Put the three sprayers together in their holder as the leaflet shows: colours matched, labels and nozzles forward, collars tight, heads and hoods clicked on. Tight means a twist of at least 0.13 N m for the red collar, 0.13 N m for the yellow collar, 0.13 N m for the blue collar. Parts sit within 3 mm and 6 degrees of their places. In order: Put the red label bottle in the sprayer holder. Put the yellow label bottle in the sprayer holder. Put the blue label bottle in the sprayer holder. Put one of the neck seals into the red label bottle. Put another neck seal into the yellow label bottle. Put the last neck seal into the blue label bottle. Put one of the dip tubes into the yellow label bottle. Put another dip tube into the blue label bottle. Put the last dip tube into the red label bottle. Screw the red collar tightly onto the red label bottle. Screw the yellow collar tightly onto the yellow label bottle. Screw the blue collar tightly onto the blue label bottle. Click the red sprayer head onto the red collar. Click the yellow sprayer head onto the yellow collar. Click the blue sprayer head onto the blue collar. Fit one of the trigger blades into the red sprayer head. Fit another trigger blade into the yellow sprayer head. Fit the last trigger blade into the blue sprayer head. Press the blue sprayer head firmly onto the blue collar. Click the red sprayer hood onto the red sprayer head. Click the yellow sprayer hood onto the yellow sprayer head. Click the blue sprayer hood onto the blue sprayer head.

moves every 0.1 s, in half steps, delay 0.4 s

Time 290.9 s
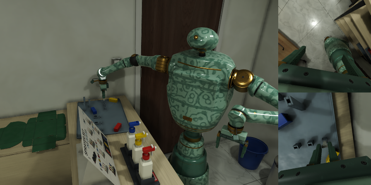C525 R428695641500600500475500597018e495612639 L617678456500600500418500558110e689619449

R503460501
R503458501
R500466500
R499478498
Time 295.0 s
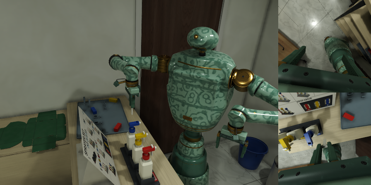C525 R494641503500600501467499594018e465594565 L617678456500600500418500558110e689619449

R504520495
R501514502
hold
hold
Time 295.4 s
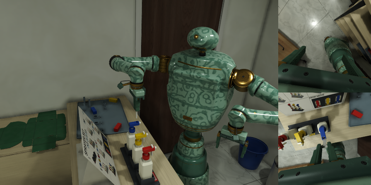C525 R499640492500600500466500594018e467594556 L617678456500600500418500558110e689619449

hold
R499504503
R498510505
R499514503
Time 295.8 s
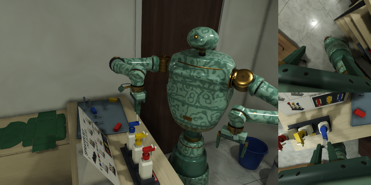C525 R500643492500600500466500594018e467596556 L617678456500600500418500558110e689619449

R498512501
R500510500
R500508500
hold
hold
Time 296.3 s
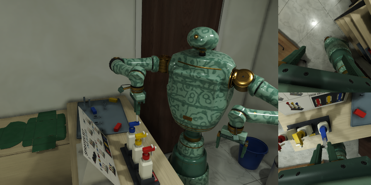C525 R499645493501600500466500594018e467597557 L617678456500600500418500558110e689619449

hold
R501516502
R501536502
R501546502
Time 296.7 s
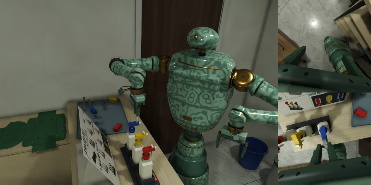C525 R499646492501600500466500594018e467598557 L617678456500600500418500558110e689619449

R500546500e502538499
R500536500
R501524502500500500518
R501510502
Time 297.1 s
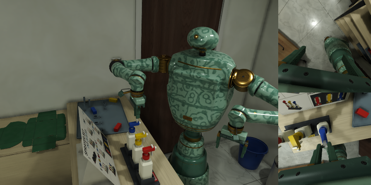C525 R499653493501600500466500594018e467602557 L617678456500600500418500558110e689619449

hold
hold
hold
hold
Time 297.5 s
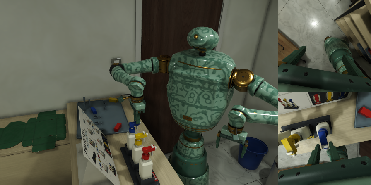C525 R499658493501600500466500594036e467606557 L617678456500600500418500558110e689619449

R499482498
R497466499500498500510
R491468514500488500500
R481484533500474500500
R471514552500456500500
R463542567500444500500
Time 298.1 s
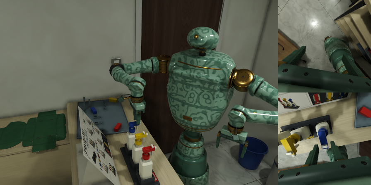C525 R499656492501600500466500594037e467604557 L617678456500600500418500558110e689619449

R458558574500436500500
R456566578501432502500
R450592588506434503500
R496502493501502502503
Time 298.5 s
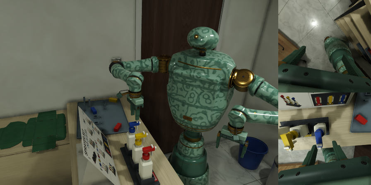C525 R494656500500600500445500583046e465607568 L617678456500600500418500558110e689619449

hold
R496504497504502503497
hold
R503496501
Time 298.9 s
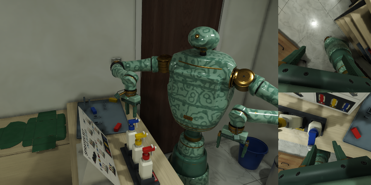C525 R491657507503600495426506567047e464609578 L618678456500600500418500558110e689619449

hold
R500496500
R500482500503500501500
R501466497504502503493
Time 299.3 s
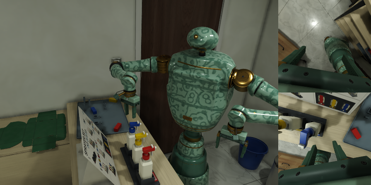C525 R490657507502600496427505568047e464609577 L617678456500600500418500558110e689619449

R503460489503508505500
R507466483501516506500
R509478475501522506500
R508492468499528507500
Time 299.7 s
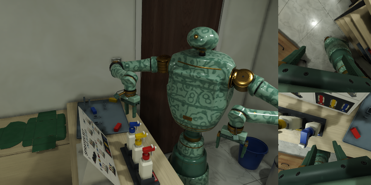C525 R490654506501600497427503569046e464606575 L617678456500600500418500558110e689619449

R509498466496530509500
R508500464496530509500
R509498466495528507500
R507500467495528507500
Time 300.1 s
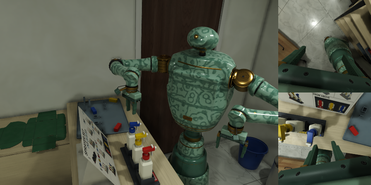C525 R491649502497600498436500577040e465602568 L617678456500600500418500558110e689619449

R507504471495526507500
R507510476497520506500
R503514485497512504500
R501518493
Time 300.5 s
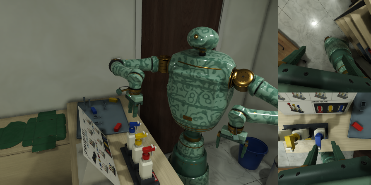C525 R493649495490599496455499589040e466600560 L617678456500600500418500558110e689619449

R500514500
hold
hold
hold
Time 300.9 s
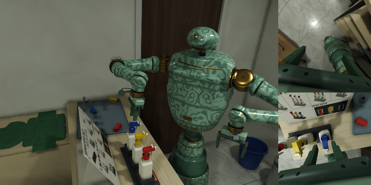C525 R494651490486599496467499594040e467600555 L617678456500600500418500558110e689619449

R499510503500504500500
R499520503498506501500
R499526503498506501500
R496524502498504501500
R496524502e501522502
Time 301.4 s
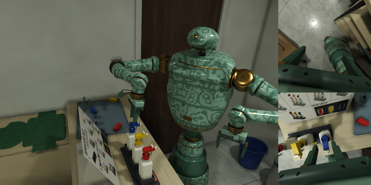C525 R494653490486599496467499594040e467601556 L617678456500600500418500558110e689619449

R496522502e503524501
R498518501e501516502
R498514501
hold
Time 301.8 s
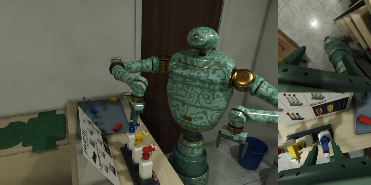C525 R494658490485599495471500596040e467605556 L617678456500600500418500558110e689619449

R500502500
hold
R500500500500500500460
hold
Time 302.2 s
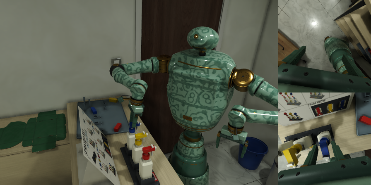C525 R493662491485599495471500596040e467607557 L617678456500600500418500558110e689619449

hold
hold
hold
hold
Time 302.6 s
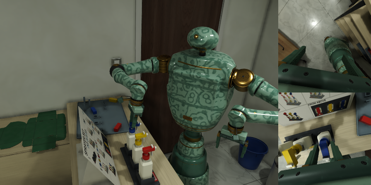C525 R493662490485599495471500596019e467607557 L617678456500600500418500558110e689619449

R503498501502500495500
R503498501502498492500
R501498502503498489500
R501498502503496489500
R500496500503496489500
R500496500503496489500
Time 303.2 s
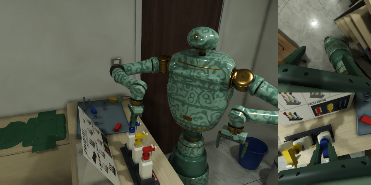C525 R493662490488599496470500596019e467607557 L617678456500600500418500558110e689619449

R498498501502498492500
R501498502502498495500
hold
R504498503
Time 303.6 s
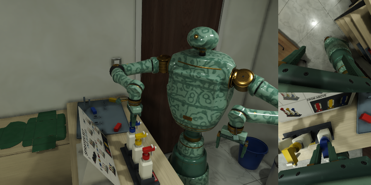C525 R493662490496600498468500595019e467608558 L617678456500600500418500558110e689619449

hold
hold
R503502501502500495500
R503506501
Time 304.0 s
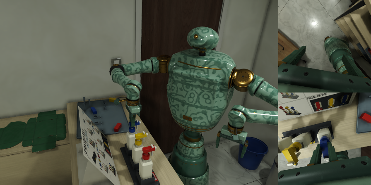C525 R493662490497600499467500594019e467608558 L617678456500600500418500558110e689619449

R503508501502498495500
R503506501
hold
R504506503
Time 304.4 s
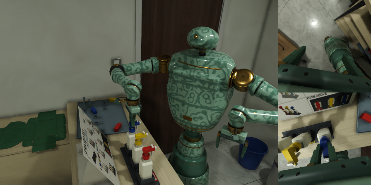C525 R493662490499600499467500594019e467608558 L617678456500600500418500558110e689619449

R504500503
R505492502
R504486503
R504484503
hold
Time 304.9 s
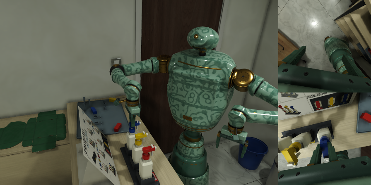C525 R493662490499600499467500594019e467608558 L617678456500600500418500558110e689619449

hold
R503498501
hold
hold
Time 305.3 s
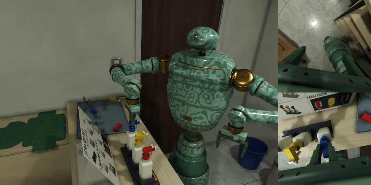C525 R493660490499600499466500594019e467607558 L617678456500600500418500558110e689619449

R503502501
R503508501
R504510503
R504508503501500497518
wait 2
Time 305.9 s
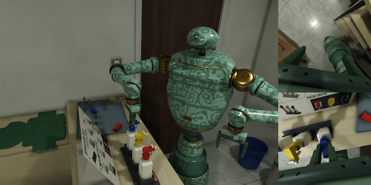C525 R493661490499600499466500594019e467607558 L617678456500600500418500558110e689619449

hold
hold
hold
hold
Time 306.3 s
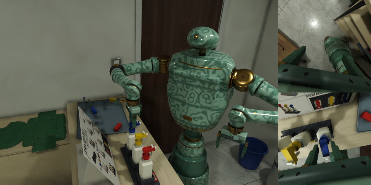C525 R494662491500600500466500594037e467608558 L617678456500600500418500558110e689619449

hold
hold
R500480500
R501458502500498500500
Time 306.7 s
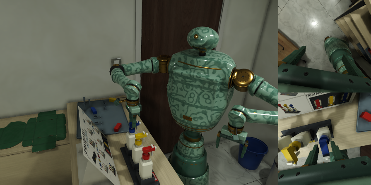C525 R493662491500600500466500594037e467608558 L617678456500600500418500558110e689619449

R495446516500488500500
R485448535500476500509
R469468562500458500500
R460494582500442500500
R456530592503432501500
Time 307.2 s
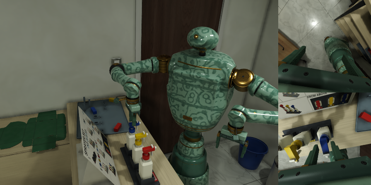C525 R493656491500600500465500594037e466604559 L617678456500600500418500558110e689619449

R459558588503430501500
R460572582502434499500
R460574578500442500500
R460576578500454500500
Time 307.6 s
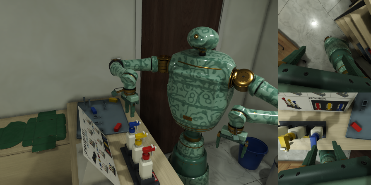C525 R487652504500600499436501577046e464605576 L617678456500600500418500558110e689619449

R463576574501470502500
R464578576501484502500
R465578578
R465574575
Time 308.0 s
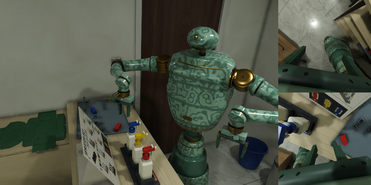C525 R478667521501600500409501540046e467611595 L617678456500600500418500558110e689619449

R470568566
R478560548
R486552530
R494538514
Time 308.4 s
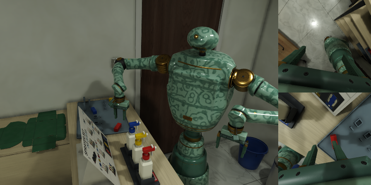C525 R470684537500600500405500531046e471609608 L617678456500600500418500558110e689619449

R503526505
hold
hold
R500498500
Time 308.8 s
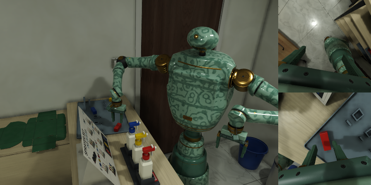C525 R466697547500600500405500531046e472610611 L617678456500600500418500558110e689619449

R500500500
R500502500
R501512502500498500500
R499524503
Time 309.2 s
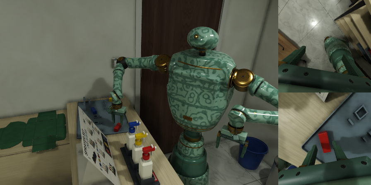C525 R466698547500600500405500531046e472610611 L617678456500600500418500558110e689619449

R499532503
R499532503
R501526502
R501516502
hold
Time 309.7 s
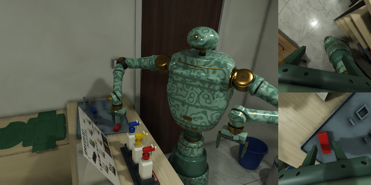C525 R466702547500600500405500530046e472612610 L617678456500600500418500558110e689619449

hold
hold
R500500500500500500460
R500500500500500500460
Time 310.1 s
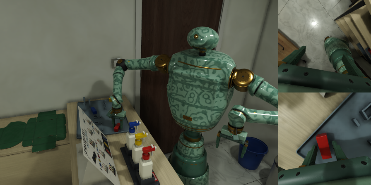C525 R466707547500600500405500530046e472614609 L617678456500600500418500558110e689619449

R500500500500500500460
R498498501500500500490
R500492500500500500490
R500482500500500500490
R500470500
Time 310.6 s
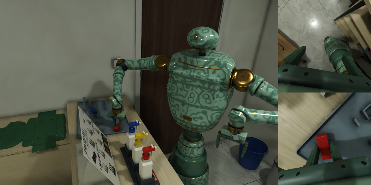C525 R466707547500600500405500530027e472614609 L617678456500600500418500558110e689619449

R501462502
R501466502
R500476500
R500486500
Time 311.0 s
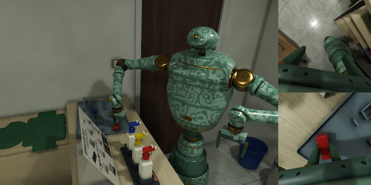C525 R466704547500600500405500530027e472612610 L617678456500600500418500558110e689619449

hold
hold
hold
R503484489500504500500
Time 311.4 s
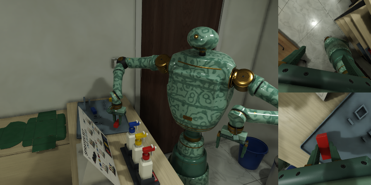C525 R466698547500600500405500530027e472610611 L617678456500600500418500558110e689619449

R510468476500508500500
R520446457500512500500
R526430443500516500500
R528420433500520500500
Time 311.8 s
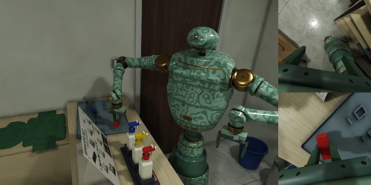C525 R466696546500600500405500532027e472610611 L617678456500600500418500558110e689619449

R528414429500522500500
R529414430500522500500
R530412429502522499500
R532414428502520499500
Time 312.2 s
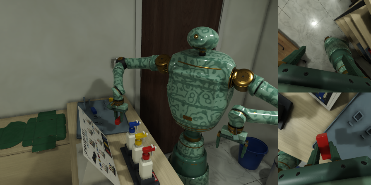C525 R472681534500600500410500543027e470611606 L617678456500600500418500558110e689619449

R533416426500520500500
R535424420500522500500
R538436414499524498500
R539450407499524498500
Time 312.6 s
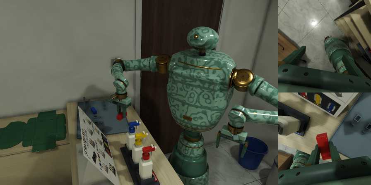C525 R477665521500600501417500555027e466611592 L617678456500600500418500558110e689619449

R539460402500524500500
R538474398498522501500
R540486397498522501500
R542494396498522501500
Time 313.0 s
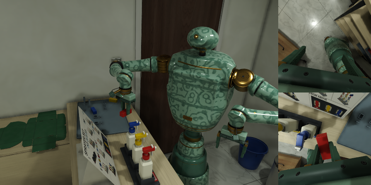C525 R485651503501600501427500569027e464606571 L617678456500600500418500558110e689619449

R541498394497522499500
R543500393497522499500
R547500393498522501500
R548498390496520502500
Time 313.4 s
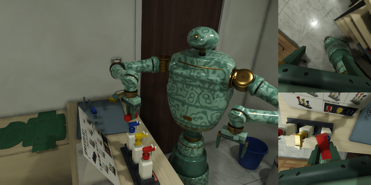C525 R495647479500600501441499581027e470602548 L617678456500600500418500558110e689619449

R543496393496520502500
R539498402497520499500
R535502413497518499500
R527510436496512502500
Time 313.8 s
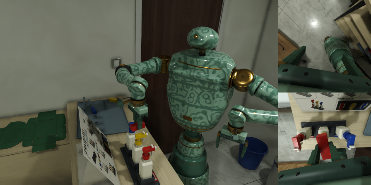C525 R503647459500600501453499588027e482599527 L617678456500600500418500558110e689619449

R517518459496508502500
R506522481
R499522494
R498514501
